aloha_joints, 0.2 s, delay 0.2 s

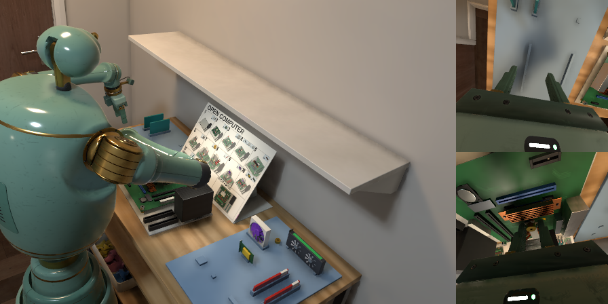R joints 69 8 -94 113 86 -137 -13, 394 -1 61, 45 -13 -88, 28 96 0, 25. L joints 57 61 -47 112 105 -112 65, 487 325 147, 20 -4 -98, -23 -97 0, 60. Torso joints 299. Base. Camera -404 -942 964, 68 51 -53, 66 -75 11
[1.000, 1.062, -0.819, 1.956, 1.828, -1.947, 1.131, 0.54, 1.205, 0.148, -1.640, 1.964, 1.508, -2.387, -0.218, 0.22, 0.299, 0.000, 0.000, 0.000]

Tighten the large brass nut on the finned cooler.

[1.000, 1.063, -0.819, 1.958, 1.828, -1.947, 1.132, 0.54, 1.205, 0.173, -1.647, 1.999, 1.505, -2.386, -0.209, 0.22, 0.299, 0.000, 0.000, 0.000]
